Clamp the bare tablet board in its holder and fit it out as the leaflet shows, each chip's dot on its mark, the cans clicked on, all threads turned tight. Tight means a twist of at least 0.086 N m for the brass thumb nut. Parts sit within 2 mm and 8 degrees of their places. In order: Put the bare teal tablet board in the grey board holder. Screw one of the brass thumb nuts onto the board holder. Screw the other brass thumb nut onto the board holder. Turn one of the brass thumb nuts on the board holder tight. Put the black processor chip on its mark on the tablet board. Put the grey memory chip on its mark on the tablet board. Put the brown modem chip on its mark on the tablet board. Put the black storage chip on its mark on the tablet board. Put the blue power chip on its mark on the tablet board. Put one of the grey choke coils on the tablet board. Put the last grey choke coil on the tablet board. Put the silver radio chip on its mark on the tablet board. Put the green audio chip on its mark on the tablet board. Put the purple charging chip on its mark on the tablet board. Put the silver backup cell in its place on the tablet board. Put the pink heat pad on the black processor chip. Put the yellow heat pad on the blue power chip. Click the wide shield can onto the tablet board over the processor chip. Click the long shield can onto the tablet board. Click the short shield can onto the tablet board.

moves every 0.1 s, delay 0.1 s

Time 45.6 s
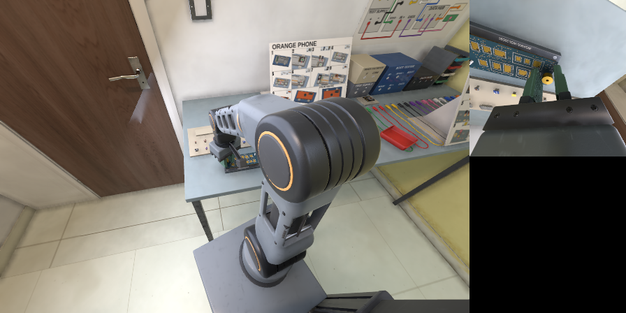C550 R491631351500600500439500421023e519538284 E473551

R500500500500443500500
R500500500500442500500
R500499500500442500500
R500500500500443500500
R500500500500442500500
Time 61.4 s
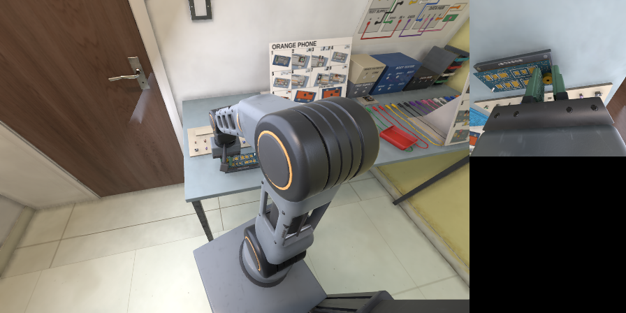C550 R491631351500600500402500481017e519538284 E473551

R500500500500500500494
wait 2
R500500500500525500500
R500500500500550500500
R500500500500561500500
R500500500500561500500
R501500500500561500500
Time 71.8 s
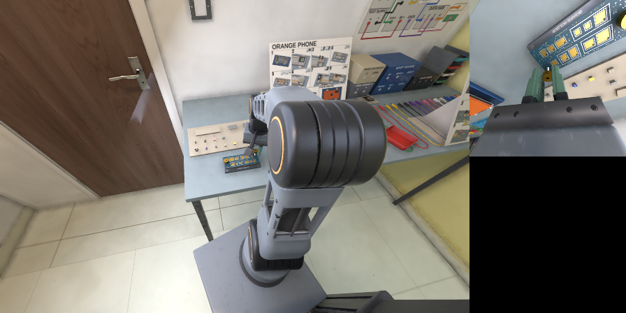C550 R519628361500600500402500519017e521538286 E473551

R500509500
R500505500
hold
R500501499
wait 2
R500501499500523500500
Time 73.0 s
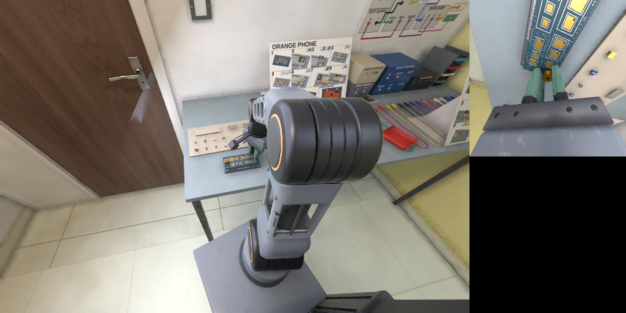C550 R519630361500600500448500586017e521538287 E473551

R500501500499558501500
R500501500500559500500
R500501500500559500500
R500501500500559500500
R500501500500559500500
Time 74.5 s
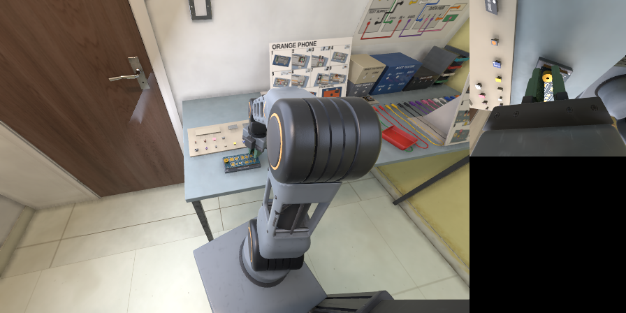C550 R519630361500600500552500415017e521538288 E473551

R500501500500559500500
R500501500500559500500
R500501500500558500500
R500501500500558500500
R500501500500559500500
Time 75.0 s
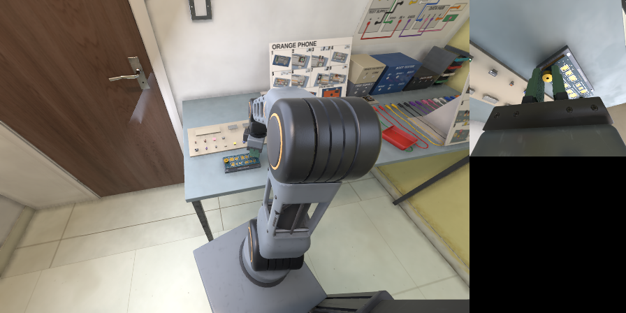C550 R519630361500600500453500412017e521538288 E473551

R500501500500558500500
R500501499500555500514
R500501499500535500506
R500501499500514500500
hold
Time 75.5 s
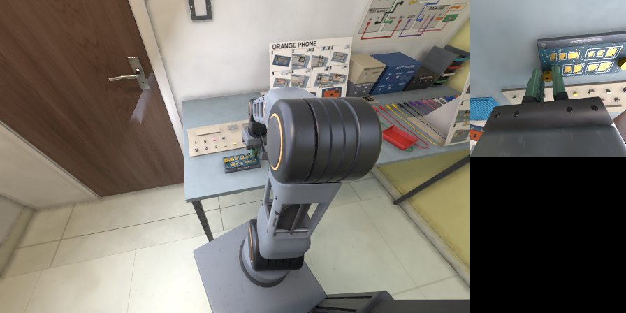C550 R519630361500600500403500475017e521538287 E473551

hold
hold
R500500500500496500500
R500500500500477500500
R500500500500456500500
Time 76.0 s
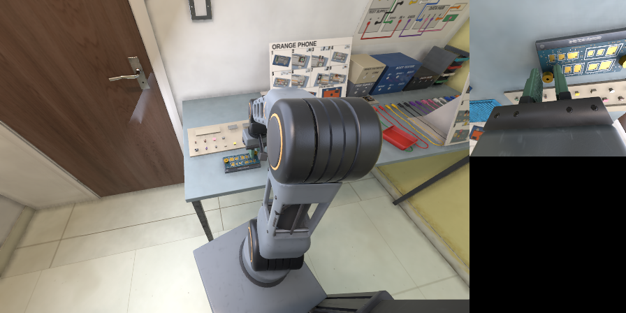C550 R519631361500600500407500464023e521538287 E473551

R500500500500445500500
R500500500500442500500
R500500501500442500500
R500500501500442500500
R500500500500443500500
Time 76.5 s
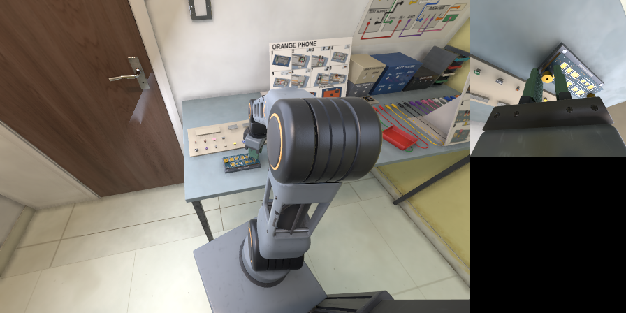C550 R519631361500600500472500404023e521538288 E473551

R500500500500443500500
R500500500500442500500
R500500500500442500500
R500500500500442500500
R500500500500442500500
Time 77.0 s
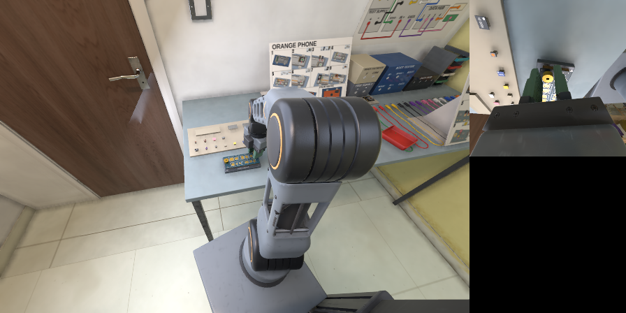C550 R519631361500600500569500427023e521538288 E473551

R500500500500443500500
R500500500500443500500
R500500500500443500500
R500500500500442500500
R500500500500442500500
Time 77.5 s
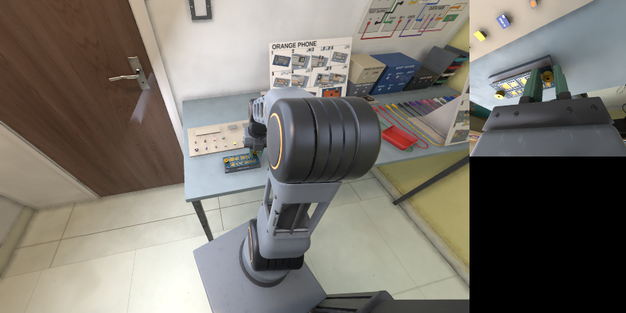C550 R519631361500600500598500522023e521538288 E473551

R501500500500443500500
R501500500500443500500
R500500500500443500500
R499500500501442500500
R500500500501443500500
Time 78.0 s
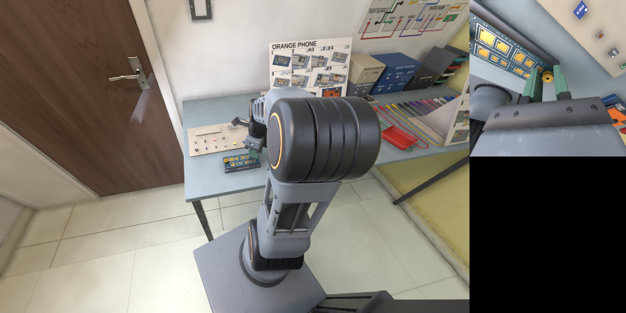C550 R519631361500600500530500595023e521538288 E473551

R500499500500442500500
R500500500500443499500
R500500500500443500500
R500500500500446500489
R500500500500465500500
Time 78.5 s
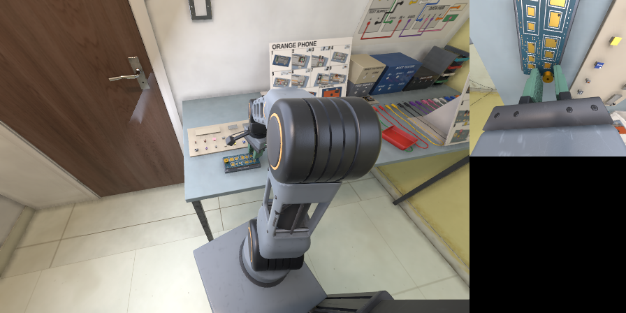C550 R519631361500600500427500568023e521538288 E473551

R500500500
R500500500500498500500
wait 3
R500500500500500500494
hold
hold
R500500500500523500500
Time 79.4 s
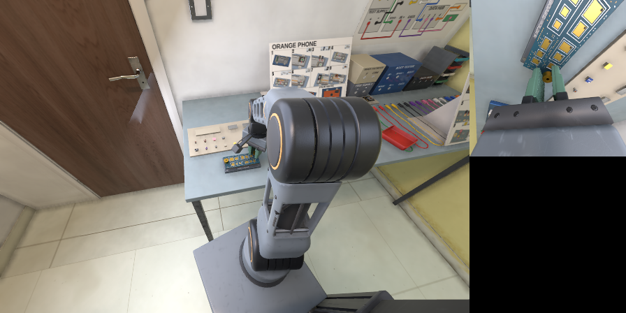C550 R519631361500600500419500559017e521538288 E473551

R500500500500546500500
R500500500500557500500
R500500500500558500500
R501500500500557500500
R501500500500558500500
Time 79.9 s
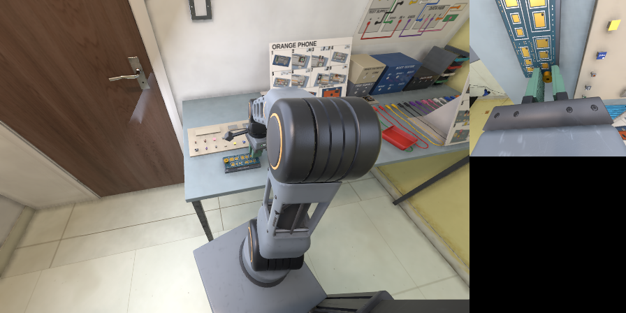C550 R519631361500600500490500599017e521538288 E473551

R501500500500558500500
R501500500500558500500
R500500499500558500500
R500500499500558500500
R500500499500558500500
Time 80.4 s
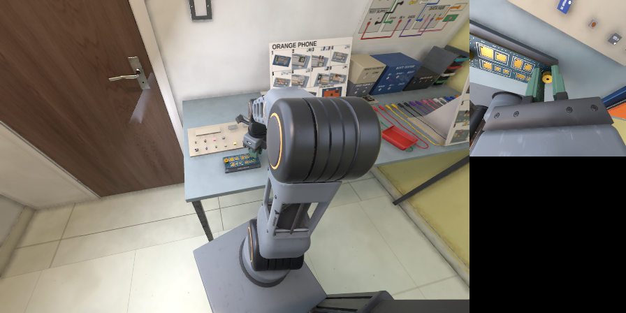C550 R519631361500600500581500559017e521538287 E473551

R500500499500557500500
R500500499500558500500
R500500499500558500500
R500500499500558500500
R500500499500558500500
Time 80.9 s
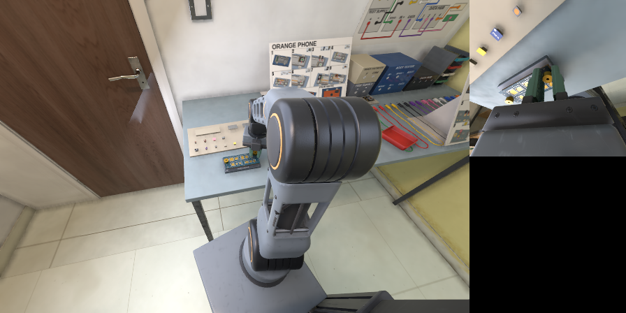C550 R519631361500600500592500461017e521538287 E473551

R500500499500558501500
R500500499500557501500
R500500499500557500500
R500500499500558500500
R500500500500558500500
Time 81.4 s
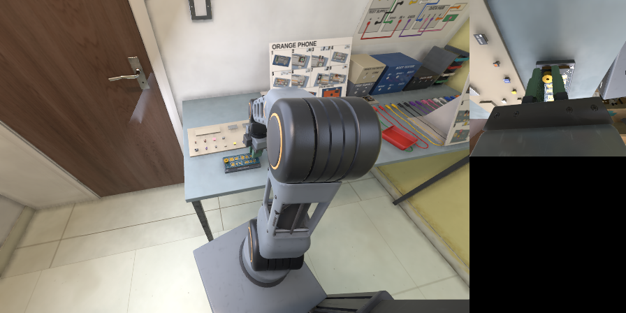C550 R519631361500600500512500401017e521538287 E473551

R500500500500557500500
R500500500500557500500
R500500500500557500500
R500500500500558500500
R500500500500554500515
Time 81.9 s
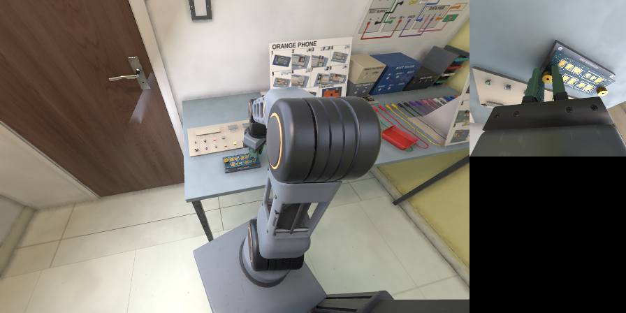C550 R519631361500600500421500439017e521538288 E473551

R500500500500535500506
hold
R500500500500502500500
R500500500500496500500
R500500500500477500500
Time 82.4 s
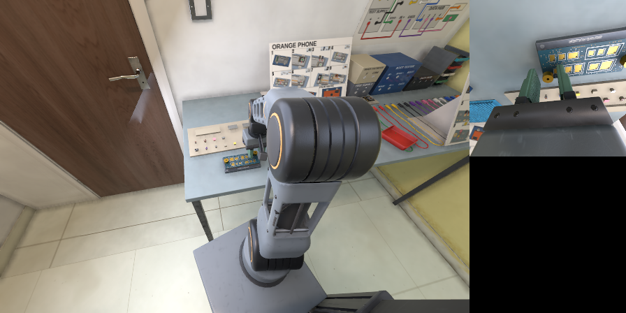C550 R519631361500600500403500476025e521538288 E473551

R500500500500456500500
R500500500500444500500
R500500500500442500500
R500500500500442500500
R500500500500443500500
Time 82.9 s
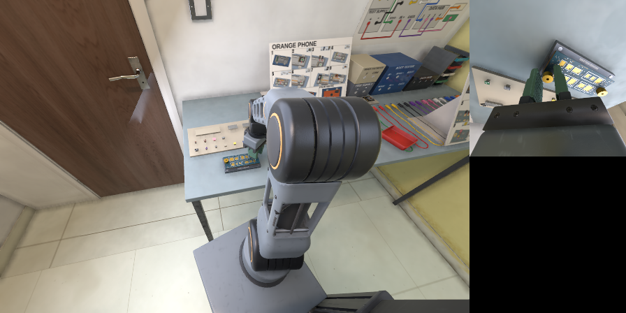C550 R519631361500600500453500412023e521538288 E473551

R500500500500442500500
R500500500500442500500
R500500500500443500500
R500500500500442500500
R500500500500443500500
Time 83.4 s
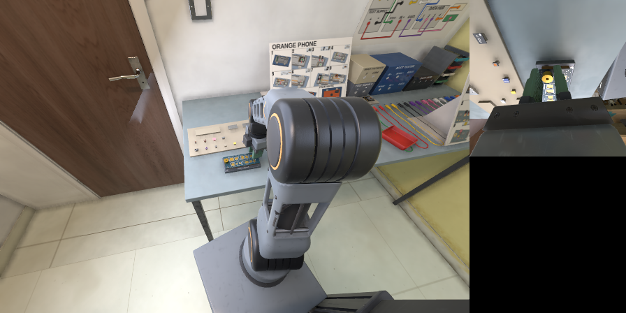C550 R519631361500600500552500415023e521538287 E473551

R500500500500443500500
R500499500500442500500
R500499500500442500500
R500500500500443499500
R500500500500443499500
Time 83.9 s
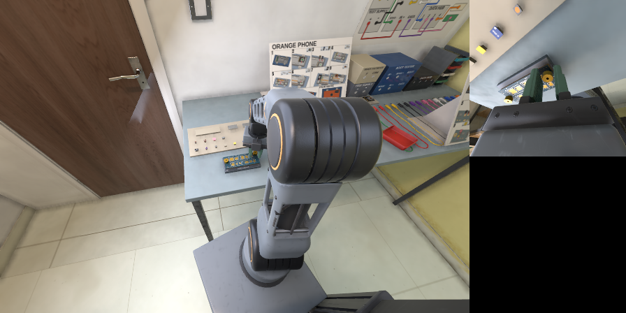C550 R519631361500600500600500502023e521538287 E473551

R500500500500442500500
R500500500500442500500
R500500500500442500500
R500500500500443500500
R500500500500443500500
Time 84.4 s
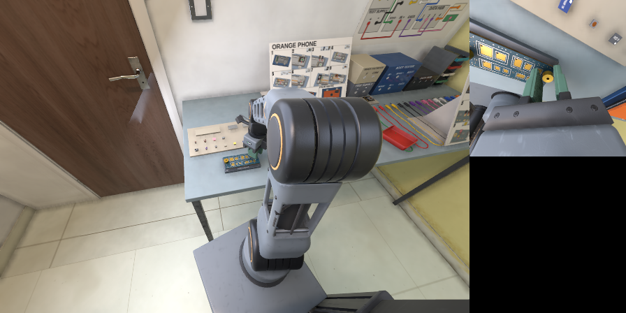C550 R519631361500600500549500587023e521538287 E473551

R500500500500442499500
R500500500500442499500
R500500500500443500500
R500500500500443500500
R500500500500446500489
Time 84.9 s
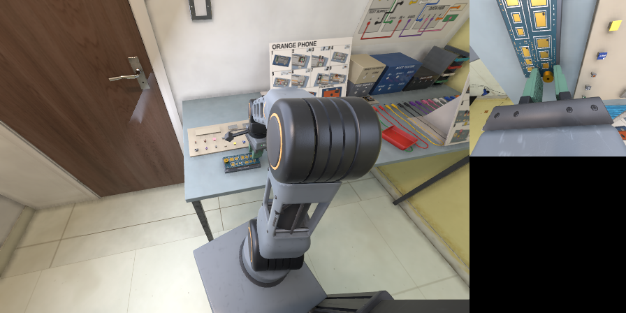C550 R519631361500600500449500586023e521538287 E473551

R500500500500466500500
R500500500500486500500
hold
hold
hold
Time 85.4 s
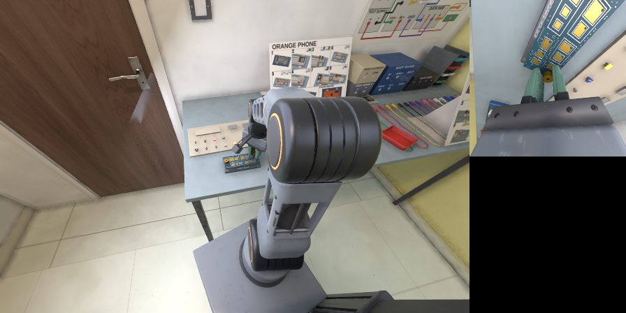C550 R519631361500600500419500559017e521538287 E473551

hold
R500500500500500500494
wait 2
R500500500500523500500
R500500500500546500500
R500500500500557500500
R501500500500557500500
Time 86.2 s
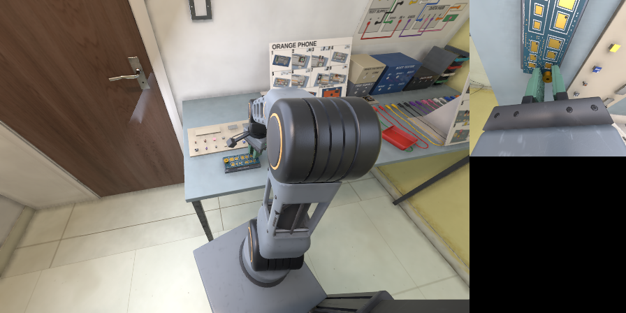C550 R519631361500600500459500591017e521538288 E473551

R501500500500558500500
R501500500500558500500
R501500500500558500500
R501500500500557500500
R500500499500558500500
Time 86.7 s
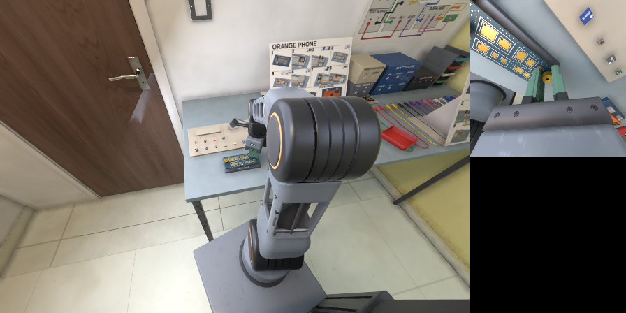C550 R519631361500600500558500581017e521538288 E473551

R500500499500558500500
R500500499500557500500
R500500499500558500500
R500500499500558500500
R500500499500557500500
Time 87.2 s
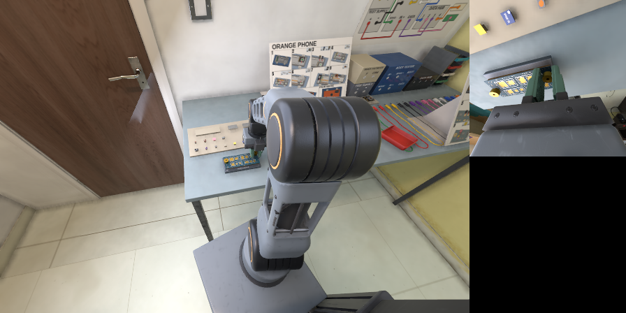C550 R519631361500600500600500490017e521538288 E473551

R500500499500557500500
R500500499500558500500
R500500499500558500500
R500500499500558501500
R500500499500557501500
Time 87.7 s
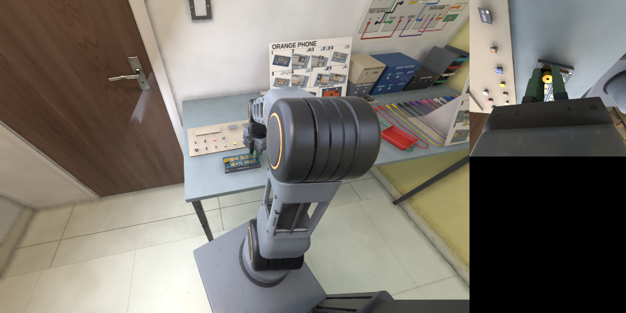C550 R519631361500600500533500406017e521538288 E473551

R500500499500557500500
R500500500500558500500
R500500500500557500500
R500500500500558500500
R500500500500558500500
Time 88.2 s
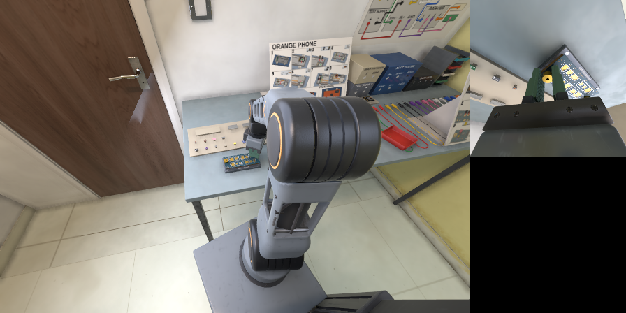C550 R519631361500600500443500418017e521538288 E473551

R500500500500557500500
R500500500500554500515
R500500500500535500506
R500500500500514500500
hold
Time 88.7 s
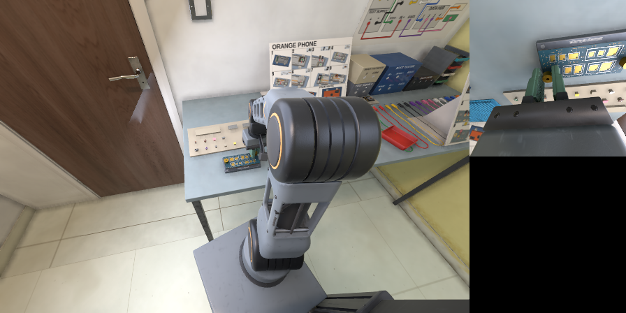C550 R519631361500600500403500476017e521538288 E473551

hold
hold
R500500500500496500500
R500500500500477500500
R500500500500456500500
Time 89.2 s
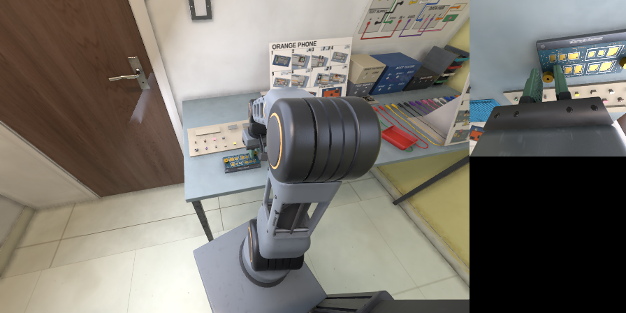C550 R519631361500600500407500464023e521538288 E473551

R500500500500445500500
R500500500500443500500
R500500500500442500500
R500500500500442500500
R500500500500442500500
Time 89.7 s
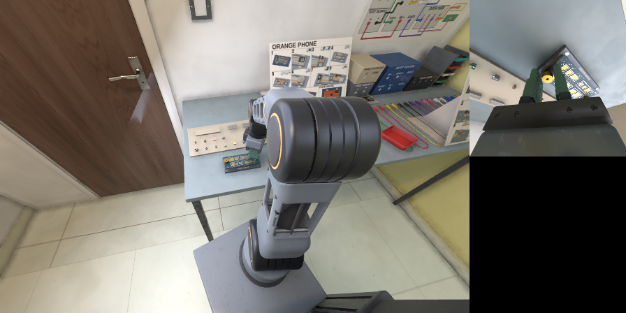C550 R519631361500600500482500402023e521538288 E473551

R500500500500442500500
R500500500500442500500
R500500500500442500500
R500500500500443500500
R500500500500443500500
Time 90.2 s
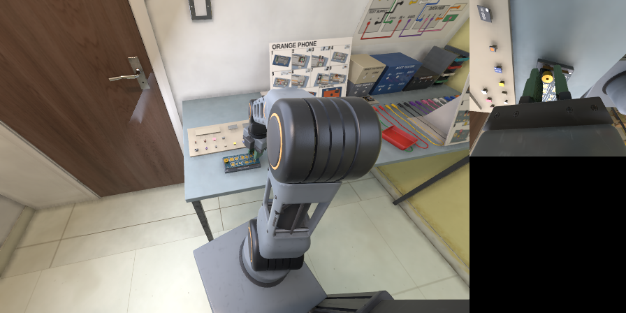C550 R519631361500600500576500435023e521538288 E473551

R500500500500442500500
R500500500500442499500
R500500500500442499500
R500500500500442500500
R500499500500442500500
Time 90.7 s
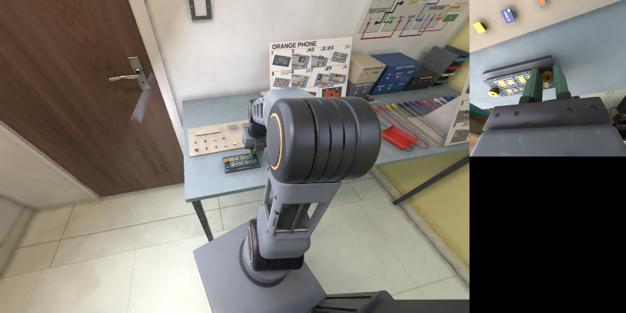C550 R519631361500600500594500533023e521538288 E473551

R500500500500443500500
R500500500500442500500
R500500500500443500500
R500500500500443499500
R500500500500442499500
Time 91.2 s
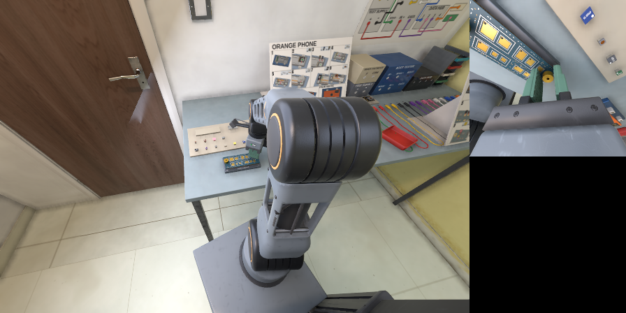C550 R519631361500600500519500598023e521538288 E473551

R500500500500443500500
R500500500500443500500
R500500500500442500500
R500500500500446500489
R500500500500466500500
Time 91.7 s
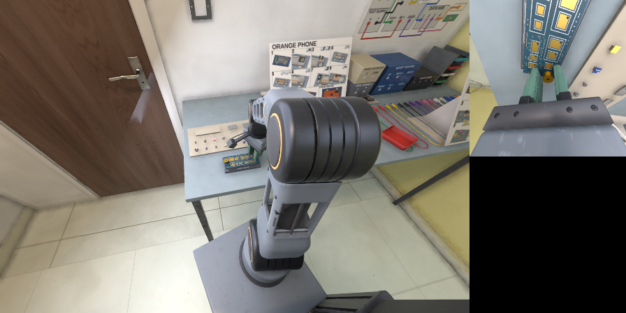C550 R519631361500600500427500568023e521538288 E473551

R500500500500486500500
hold
hold
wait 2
R500500500500501500494
hold
